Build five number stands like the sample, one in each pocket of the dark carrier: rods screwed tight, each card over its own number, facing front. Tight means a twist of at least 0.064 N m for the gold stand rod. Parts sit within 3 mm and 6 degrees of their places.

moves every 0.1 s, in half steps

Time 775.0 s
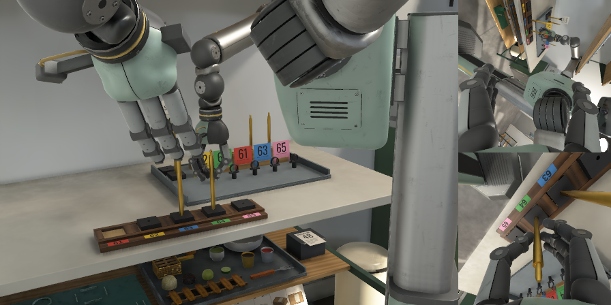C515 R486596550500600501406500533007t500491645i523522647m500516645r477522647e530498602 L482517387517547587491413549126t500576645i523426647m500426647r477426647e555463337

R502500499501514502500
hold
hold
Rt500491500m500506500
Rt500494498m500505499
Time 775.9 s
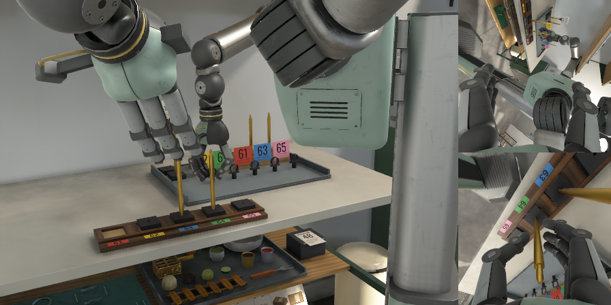C515 R486596550500600501407500537024t500482644i523522647m500523645r477522647e530499602 L482517387517547587491413549126t500576645i523426647m500426647r477426647e555463337

hold
R501498502
hold
hold
hold
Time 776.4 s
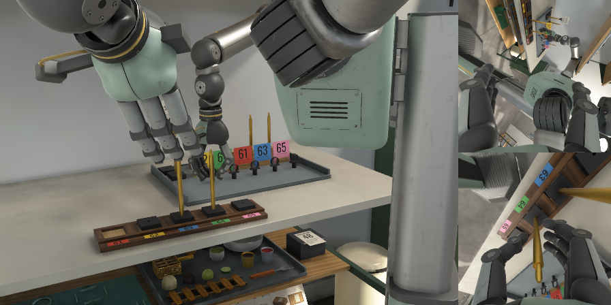C515 R486596550500600501407500537025t500480644i523522647m500523646r477522647e530499602 L482517387517547587491413549126t500576645i523426647m500426647r477426647e555463337

R501498502500484500500
R499498503500464500500
R499500503500434500500e497492499
R502500504500406500500
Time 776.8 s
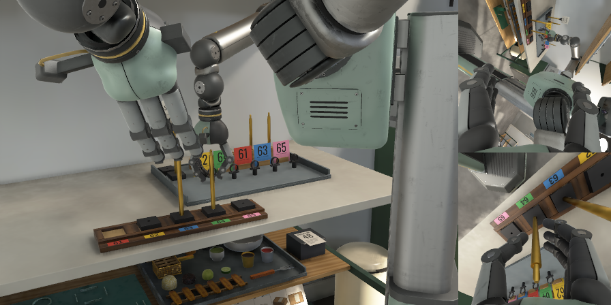C515 R485596550500600501400500500025t500480644i523522647m500523646r477522647e530498602 L482517387517547587491413549126t500576645i523426647m500426647r477426647e555463337

R502498504500392500500
R503498501500392500500e500492500
R503500501500392500500
R500500500500392500500
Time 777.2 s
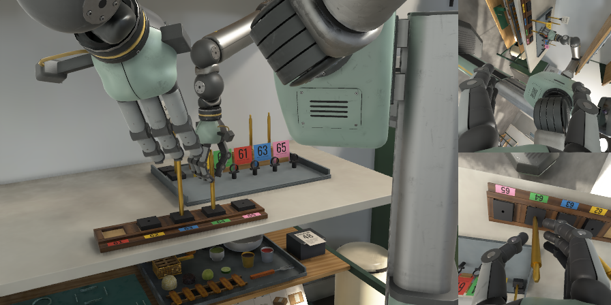C515 R485596551499600500431500428025t500480644i523522647m500523646r477522647e530497602 L482517387517547587491413549126t500576645i523426647m500426647r477426647e555463337

R501500502500388500500e497492497
R500498500500390500500
R500498500500392500500
R500498500500390500500e494492496
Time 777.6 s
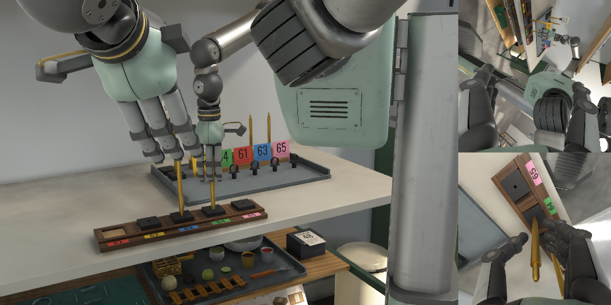C515 R485596551500600500506500400025t500480644i523522647m500523646r477522647e530496601 L482517387517547587491413549126t500576645i523426647m500426647r477426647e555463337

R502500499500390500500
R500500500500390500500
R502498499500390500500e494492496
R502498499501392502500
